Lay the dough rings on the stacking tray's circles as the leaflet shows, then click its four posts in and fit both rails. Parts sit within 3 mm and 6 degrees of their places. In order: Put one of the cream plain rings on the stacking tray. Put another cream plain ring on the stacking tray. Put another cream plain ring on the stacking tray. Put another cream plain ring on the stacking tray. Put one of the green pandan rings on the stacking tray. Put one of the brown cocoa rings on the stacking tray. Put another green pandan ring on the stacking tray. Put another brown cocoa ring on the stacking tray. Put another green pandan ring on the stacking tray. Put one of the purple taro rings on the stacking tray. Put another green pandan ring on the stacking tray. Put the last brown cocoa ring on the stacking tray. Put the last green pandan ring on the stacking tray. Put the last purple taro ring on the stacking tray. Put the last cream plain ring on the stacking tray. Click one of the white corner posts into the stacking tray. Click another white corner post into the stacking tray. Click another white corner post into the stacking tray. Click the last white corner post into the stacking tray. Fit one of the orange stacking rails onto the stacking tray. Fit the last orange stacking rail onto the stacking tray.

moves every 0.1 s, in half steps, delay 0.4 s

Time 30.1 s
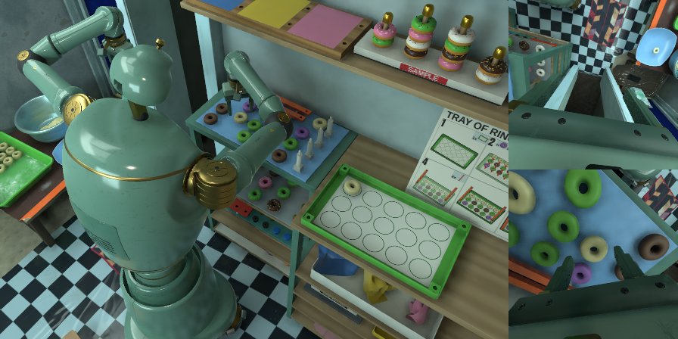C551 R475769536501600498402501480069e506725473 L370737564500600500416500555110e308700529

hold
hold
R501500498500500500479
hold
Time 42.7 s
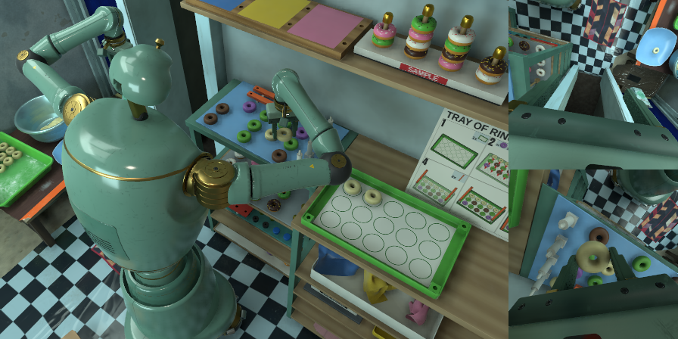C551 R518747484501600499401501488053e543711418 L370737564500600500416500555110e308700529

R588500442500500500500
R587502440
R585502439
R589500441
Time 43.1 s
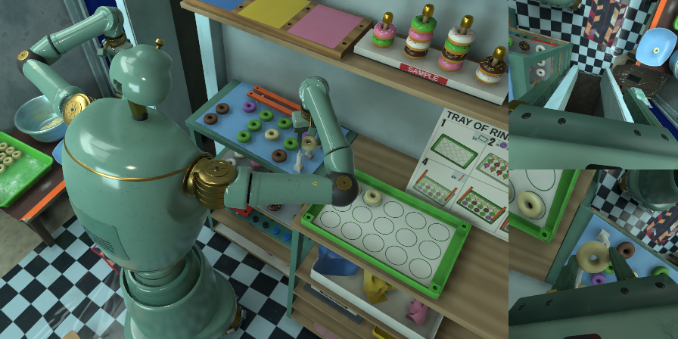C551 R537746472501600499401501487053e543712402 L370737564501600500416501555110e308700529

R590498443499498497500
R590500442
R590502443
R587508444
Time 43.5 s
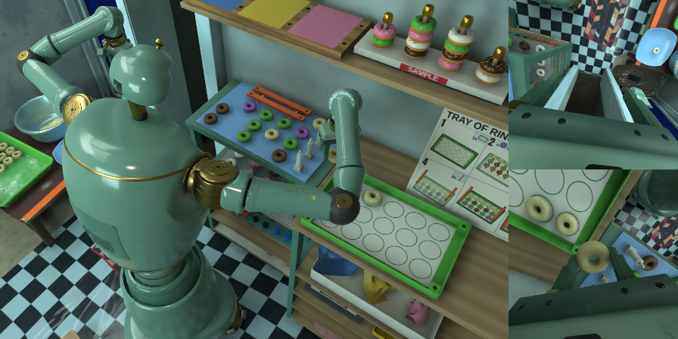C551 R556747459500600499401500487053e542712391 L370737564501600500416501555110e308700529

R586512442
R582522444501498498500
R575534450
R561554461
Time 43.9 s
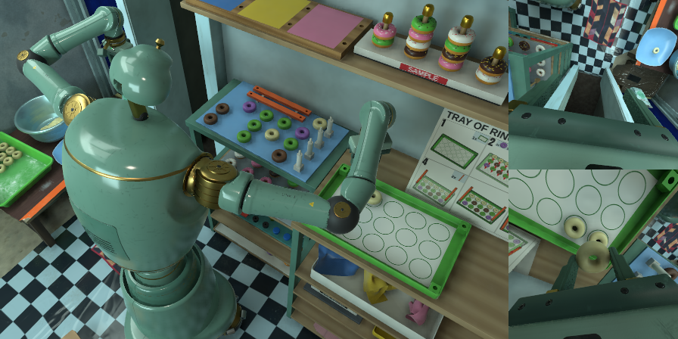C551 R576747446500600499401500486053e541712387 L370737564501600500416500555110e308700529

R543574476
R521586493
R505586503
R498568504
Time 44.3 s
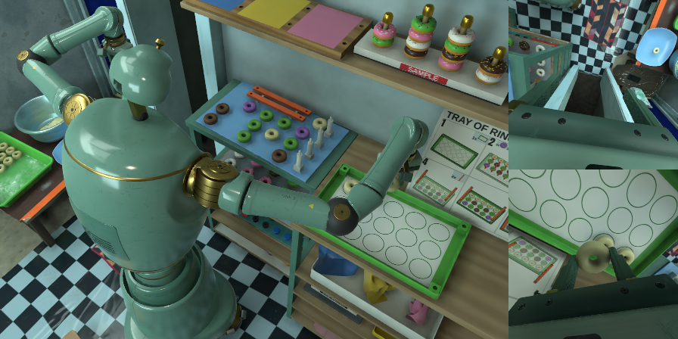C551 R593753434500600500401500485053e541714388 L370737564500600500416500555110e308700529

R498542504500500500500
R499518502
hold
hold
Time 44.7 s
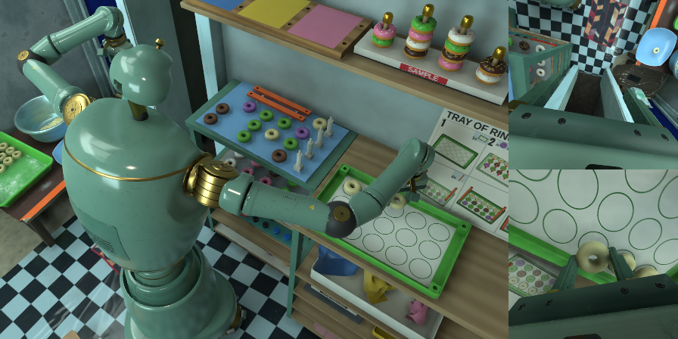C551 R598769432501600499401501485053e540718388 L370737564500600500416500555110e308700529

hold
hold
R498502499
R499506497500500500514
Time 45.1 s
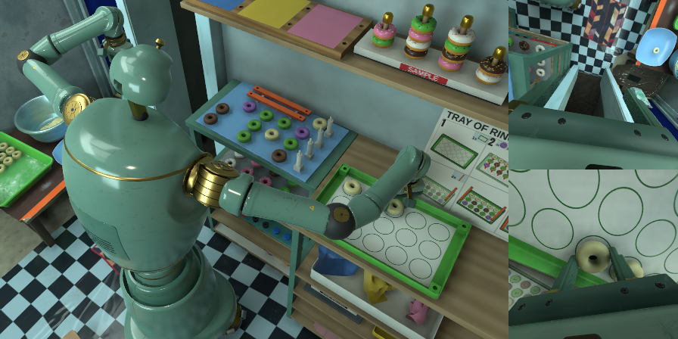C551 R598775433501600499401501485053e540720388 L370737564500600500416500555110e308700529

R499504497500500500511
hold
hold
R499496497
R499480497
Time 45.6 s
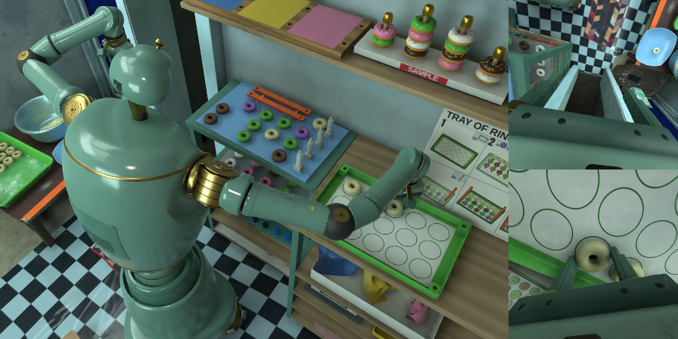C551 R597776433501600499401501485066e540721388 L370737564500600500416500555110e308700529

R498458499
R493432505
R485414513500500500504
R465414526
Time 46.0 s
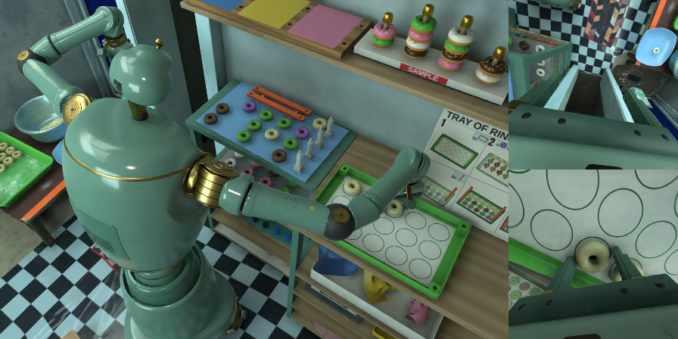C551 R597774432501600499401501485064e540720388 L370737564500600500416500555110e308700529

R447428541
R434446555
R427464564
R422480569499502502500
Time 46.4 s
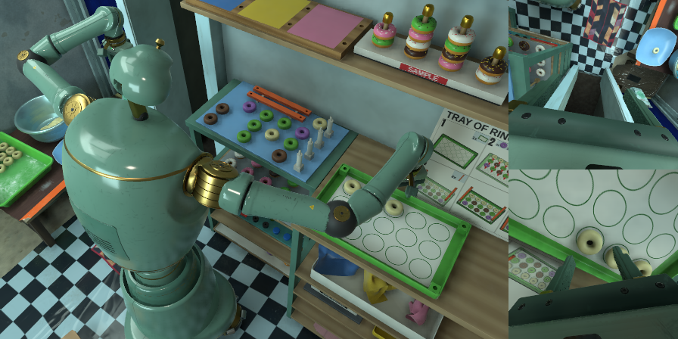C551 R593758436501600499401501485068e541715388 L370737564500600500416500555110e308700529

R420490568
R420498570
R422500569
R421500571
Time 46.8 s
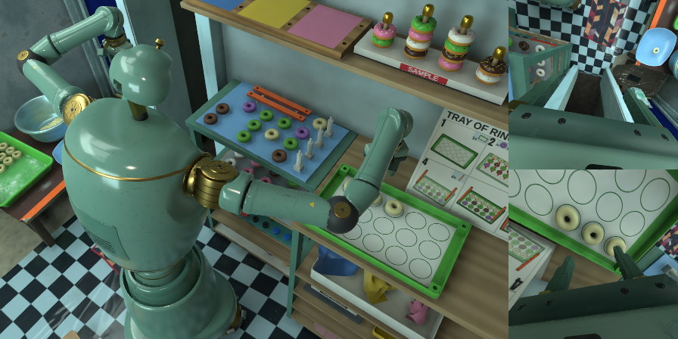C551 R581749447502600499401502485068e541713389 L370737564500600500416500555110e308700529

R420500570
R416502568502502501500e504510551
R417502566e503508559
R419502567e500504564
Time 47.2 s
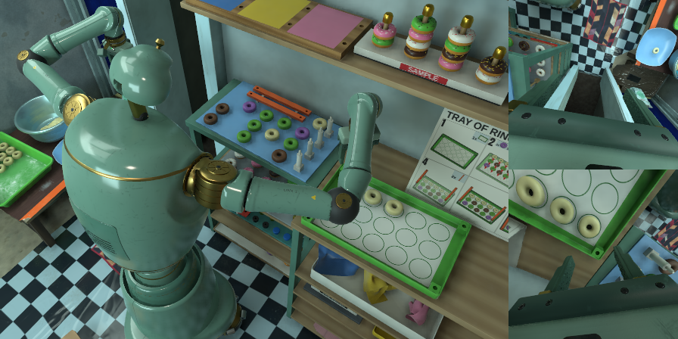C551 R562749464501600498401501486068e543714398 L370737564500600500416500555110e308700529

R420500568e497500570
R421502566e494498573
R421500566e491498573
R421500566e486500575
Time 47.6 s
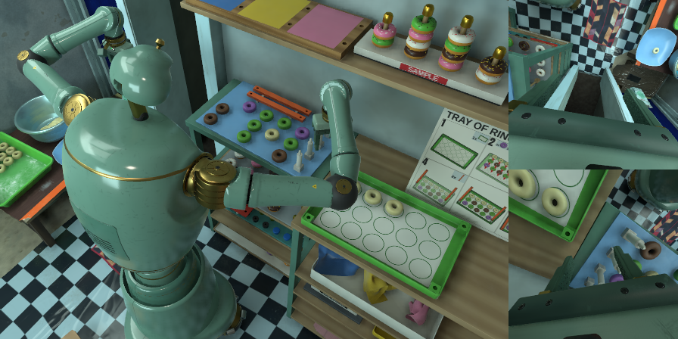C551 R544749479502600499401501487068e543715410 L370737564500600500416500555110e308700529

R421504566500502500500e480500577
R422512565e476504577
R423524563e471514573
R430540557e469528565
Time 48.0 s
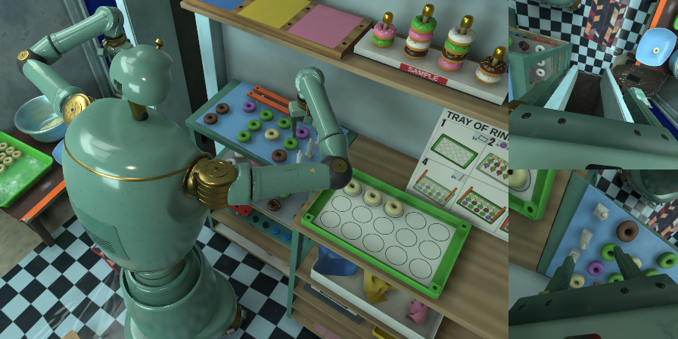C551 R529750491501600499401501487068e542714423 L370737564500600500416500555110e308700529

R440550551e467538555
R456548536
R472534522502500501500
R487518509
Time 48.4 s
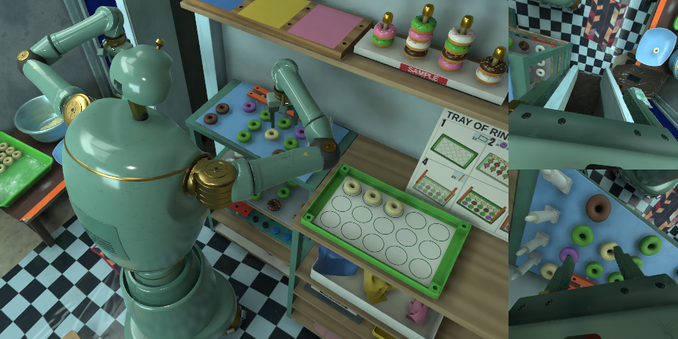C551 R510755507502600498401501488068e535717443 L370737564500600500416500555110e308700529

hold
hold
R501500498
R501502498
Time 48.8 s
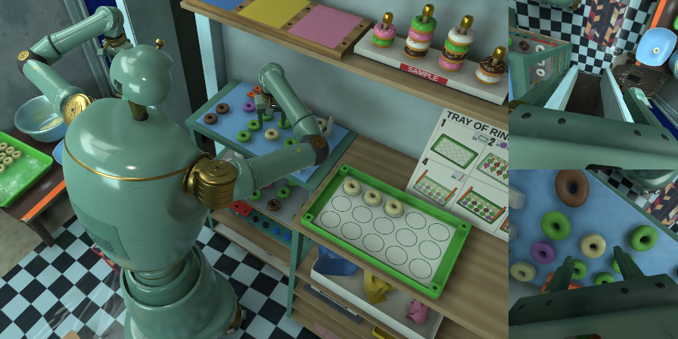C551 R503763513501600498401501488068e531722449 L370737564500600500416500555110e308700529

R503514499
R504528497
R504542497
R503548499
R500540500
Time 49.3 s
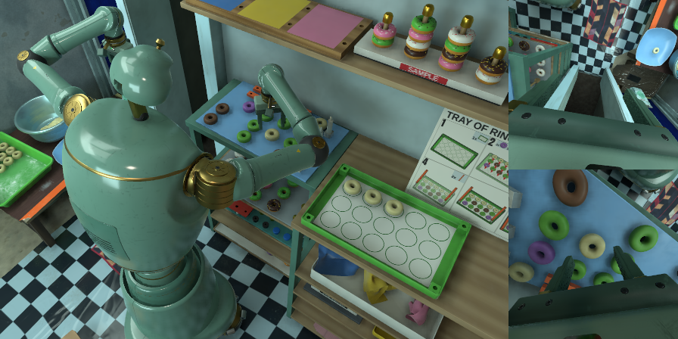C551 R504763513501600499401501488068e531723449 L370737564500600500416500555110e308700529

R500524500
hold
hold
hold
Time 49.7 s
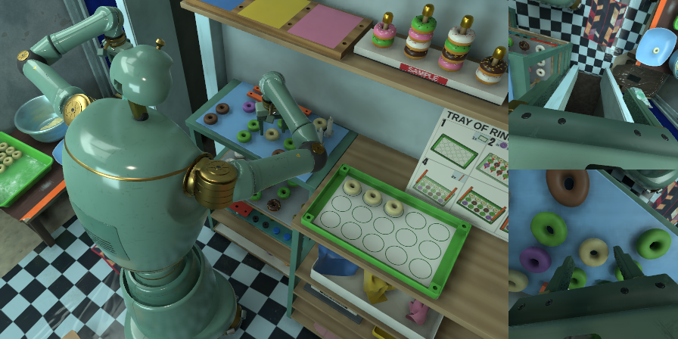C551 R504773513501600498401501488068e529730448 L370737564500600500416500555110e308700529

R501500498502500501480e496508498
Re496508498
hold
hold
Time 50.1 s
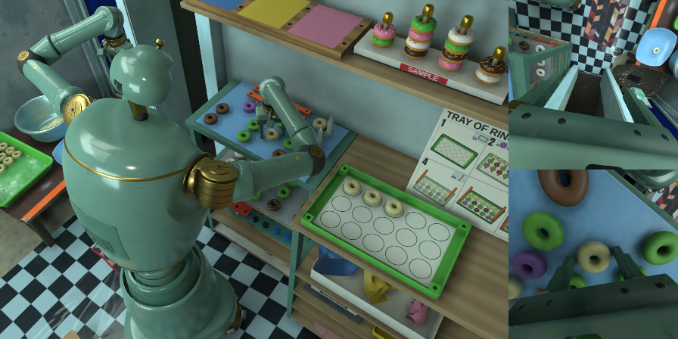C551 R504775513501600499401501488068e529731447 L370737564500600500416500555110e308700529

R498492499
R497478501
R504456497
R511434492
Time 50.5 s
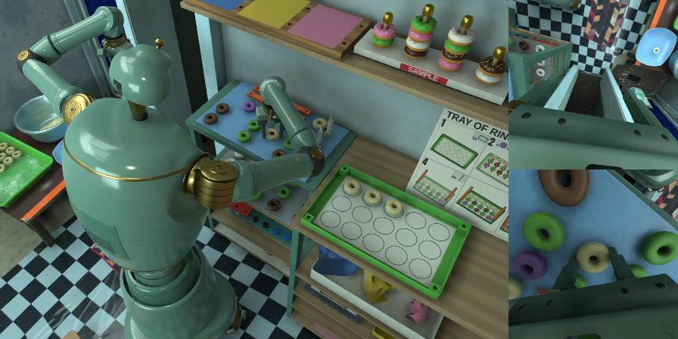C551 R505775513501600499401501488052e529732447 L370737564500600500416500555110e308700529

R515436487
R519456483
R516478485
hold
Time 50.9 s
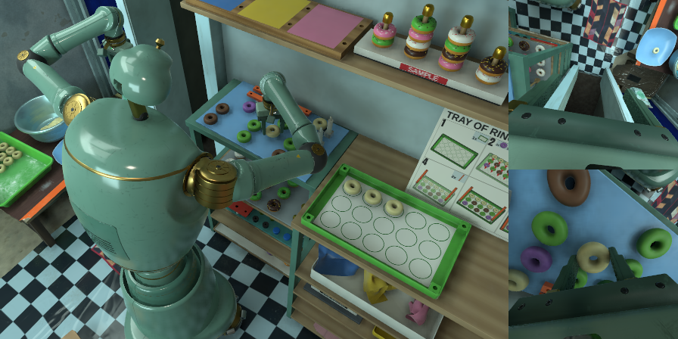C551 R505766512501600500401501488052e531725447 L370737564500600500416500555110e308700529

hold
hold
R509484491
R524466478e513482482
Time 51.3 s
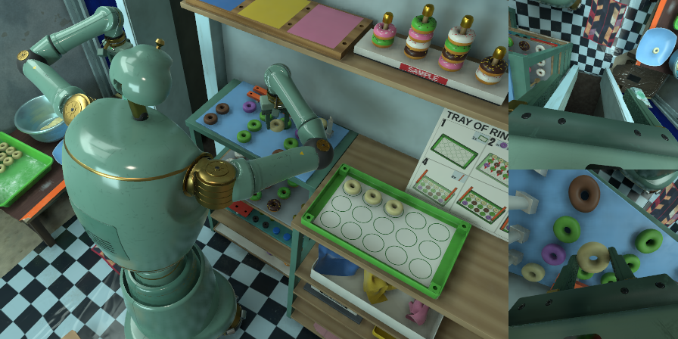C551 R508760510501600500401501488052e533721445 L370737564500600500416500555110e308700529

R545450462e522470464
R560442449e528462447
R570450438e530466434
R575466432e526478428
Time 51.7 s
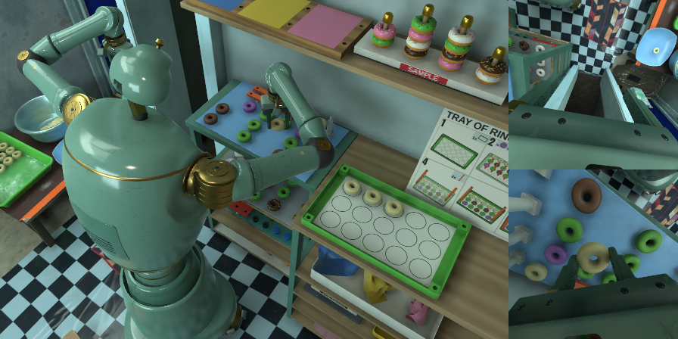C551 R511757508501600500401501488052e535719443 L370737564500600500416500555110e308700529

R580482430e520492425
R584492427
R582500426498498499500
R582500426
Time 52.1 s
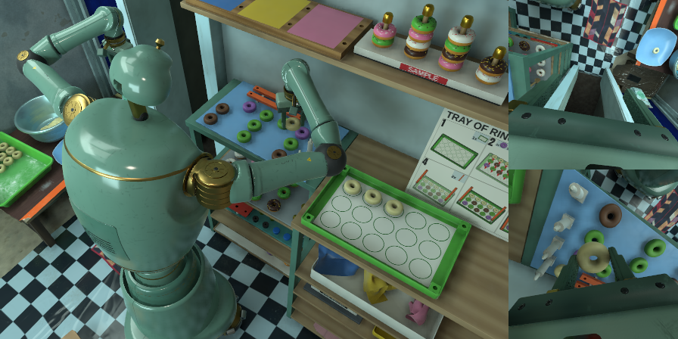C551 R525747495501600500401501488052e541713429 L370737564501600500416501555110e308700529

R582502426
R585500426
R584498427
R582496431e495506455
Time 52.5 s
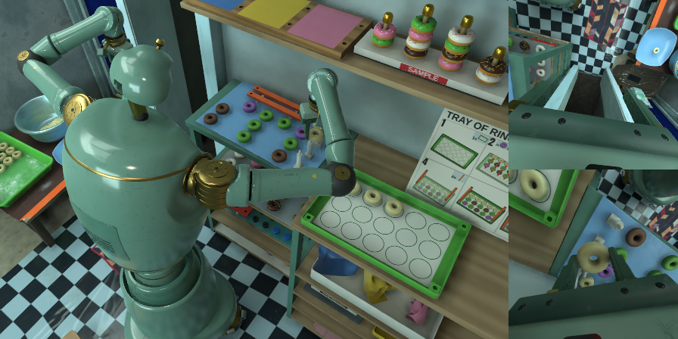C551 R543746480501600499401501487052e544713412 L370737564501600500416501555110e308700529

R584496432
R584498432498498499500
R583498429
R583498429
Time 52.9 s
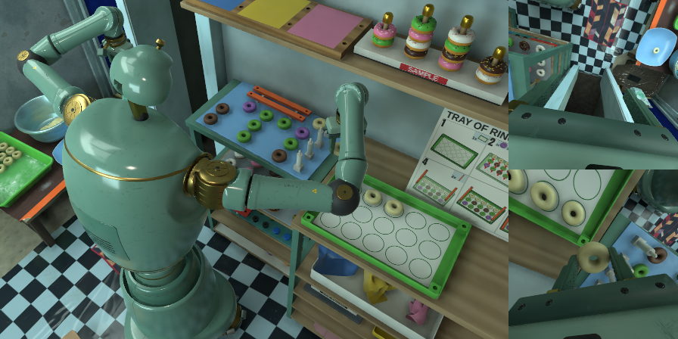C551 R559746466501600499401501487052e543713401 L370737564501600500416501555110e308700529

R583498429
R583500429
R580504430
R580510430
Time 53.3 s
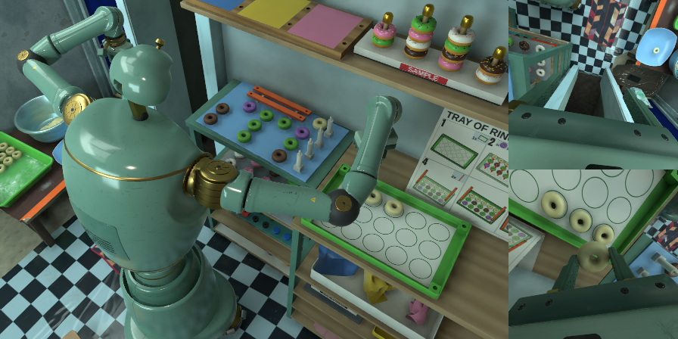C551 R580745449500600499401500486051e542713392 L370737564500600500416500555110e308700529

R581520433499498497500
R579532438
R561554452
R542576467
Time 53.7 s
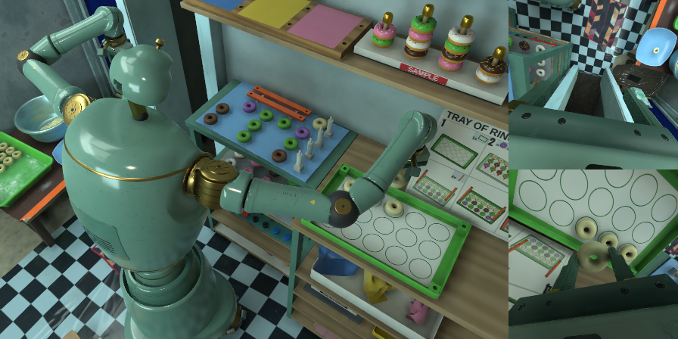C551 R598747433500600499401500486051e542713393 L370737564501600500416500555110e308700529

R524590483
R511592496
R504572500
R499544502
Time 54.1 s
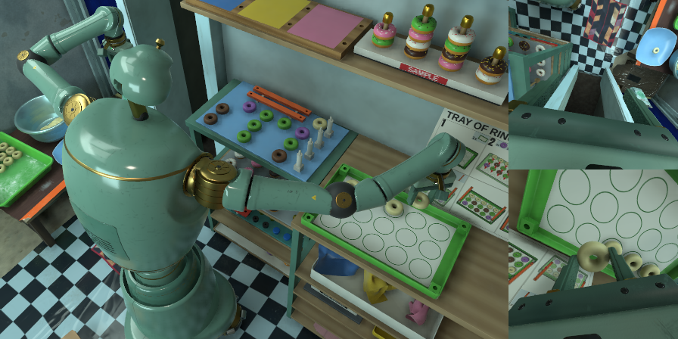C551 R611758422500600499401500485051e543715401 L370737564500600500416500555110e308700529

R498520504
hold
hold
hold
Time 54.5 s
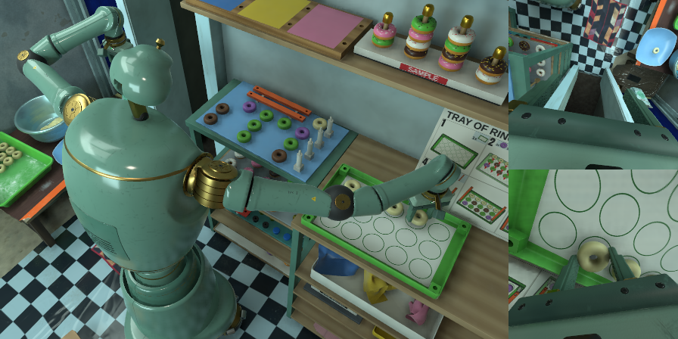C551 R613774421501600498401501485051e542721402 L370737564500600500416500555110e308700529

R495504502
R493506505500500500514
R494508504500500500513
hold
hold
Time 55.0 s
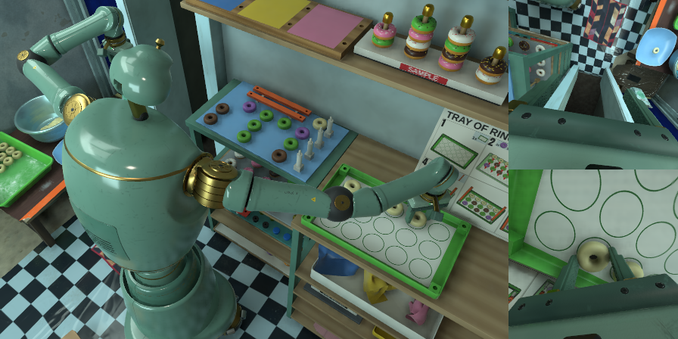C551 R613775422501600499401501485051e542721401 L370737564500600500416500555110e308700529

R500492500
R500476500
R499456502
R488428506
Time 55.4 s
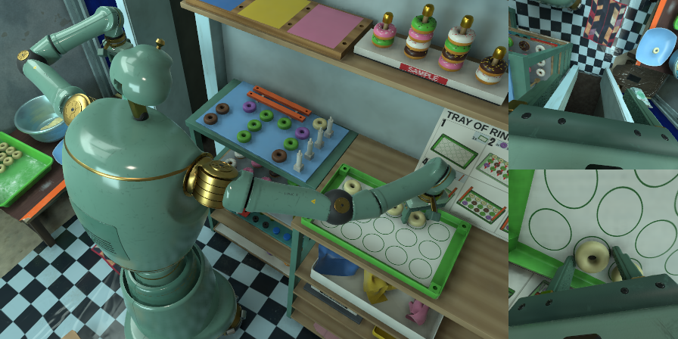C551 R612776422501600499401501485065e542722400 L370737564500600500416500555110e308700529

R476410517500500500504
R457416535
R439430548502502501500
R423452558
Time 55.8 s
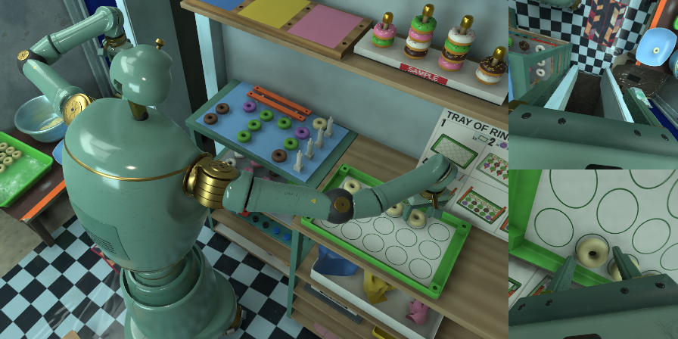C551 R611769423501600499401501485065e542719399 L370737564500600500416500555110e308700529

R415472566501502503500
R411486568
R411494570500502504500
R413496569
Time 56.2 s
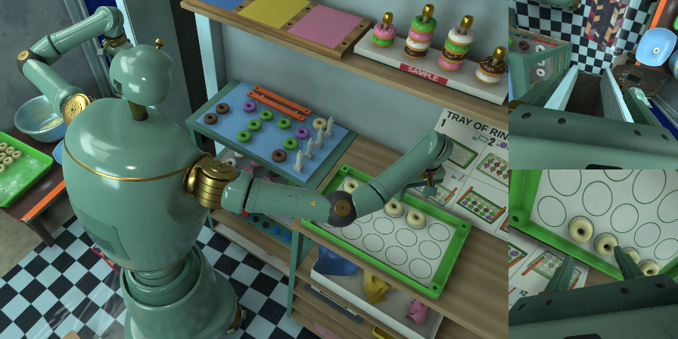C551 R603753430502600499401502486069e542717394 L370737564500600500416500555110e308700529

R414496572501502503500
R415498570501504503500
R412500571
R412500571501502503500
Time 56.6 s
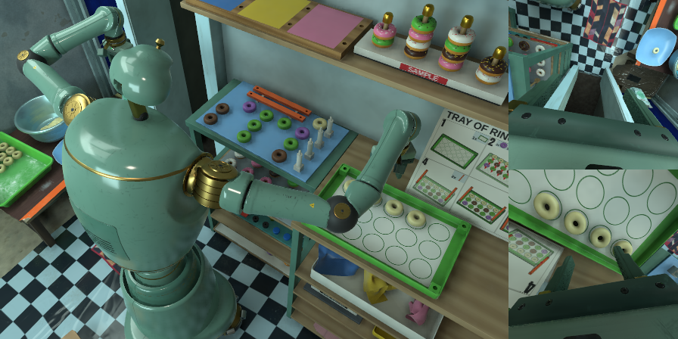C551 R582749446502600499401502488069e541715391 L370737564500600500416500555110e308700529

R411500575
R409500574500502500500
R407498573
R410498572501502503500
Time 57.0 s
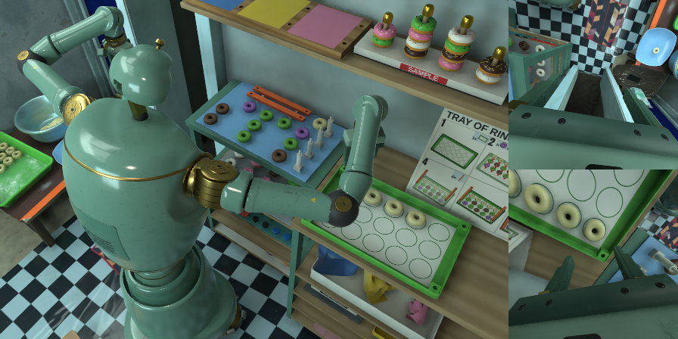C551 R564749461502600499401501490069e543715398 L370737564500600500416500555110e308700529

R413498569501504503500e496502572
R415498570e493504574
R415500570e489500579
R415504570502502501500e483500581
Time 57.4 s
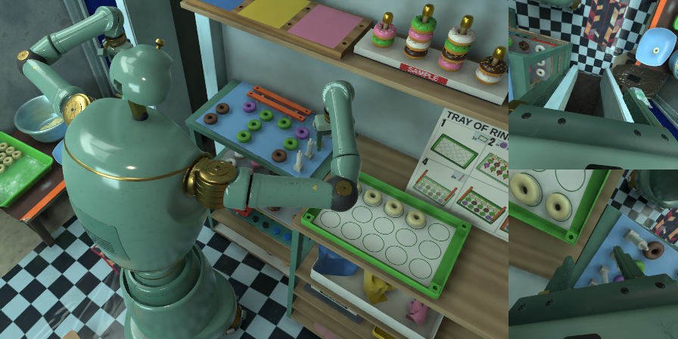C551 R547749475502600498400502491069e543715407 L370737564500600500416500555110e308700529

R415510570e477502584
R418514569500502500500e471506584
R418520569500502500500e464512583
R415524570502502501500e457516579
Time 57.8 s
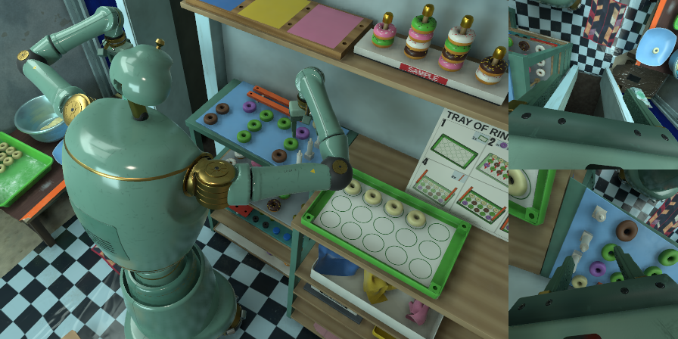C551 R526749492501600498400501493069e541714429 L370737564500600500416500555110e308700529

R416530568502502501500e452520577
R419534565502502501500e447524572
R423538563502502501500e444530566
R441532549502502501500
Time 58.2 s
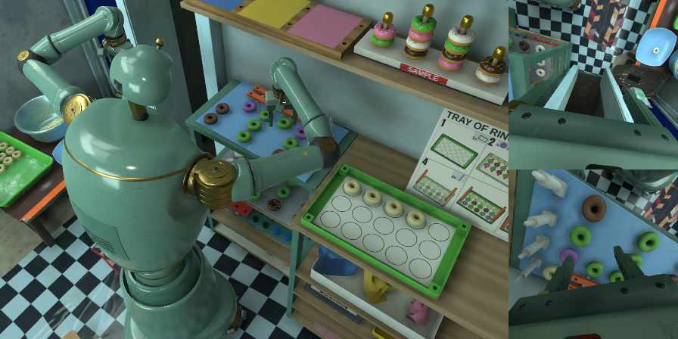C551 R510752506501600498400501495069e536715443 L370737564500600500416500555110e308700529

R459524534
R481514517
hold
hold
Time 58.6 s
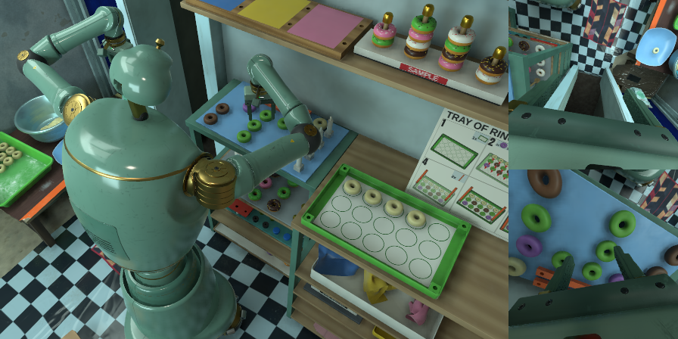C551 R493759520501600498400501496069e524720459 L370737564500600500416500555110e308700529

R501498498
hold
hold
R501516498
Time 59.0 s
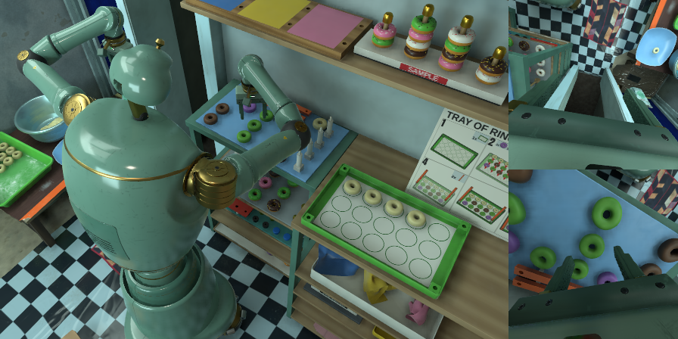C551 R487763525501600498400501497069e519722464 L370737564500600500416500555110e308700529

R503534499
R502548501
R502550501
R502540501
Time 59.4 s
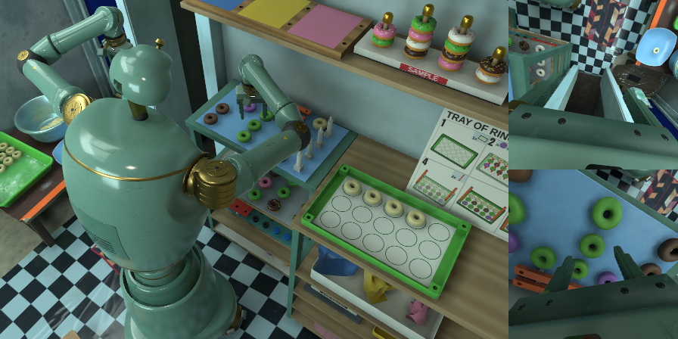C551 R487764525501600499400501497069e519723463 L370737564500600500416500555110e308700529

R502524501
R500510500
R498502499
hold
